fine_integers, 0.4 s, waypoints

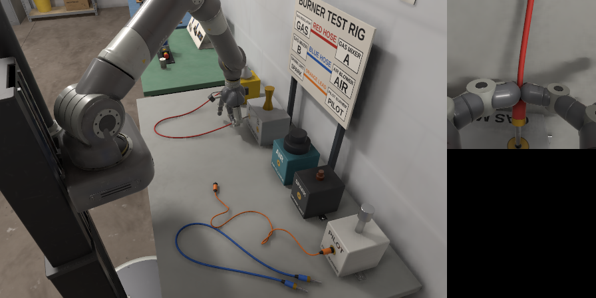R 587 286 47, 2 0 -100, 15 99 0, 0, tips 0 -13 158, 30 96 176, 0 9 161, -30 96 176. Base. Camera 60 -673 804, 34 69 -64, 89 -46 -2
58696,28612,4732,2369,31157,-41,0,0,-1345,15826,3034,9575,17606,0,862,16115,-3034,9609,17561,0,0,0

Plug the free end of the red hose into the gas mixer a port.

59522,28557,4886,2359,31152,-39,0,0,543,14520,3034,9459,17655,0,-2234,13712,-3034,9464,17623,4,0,-1
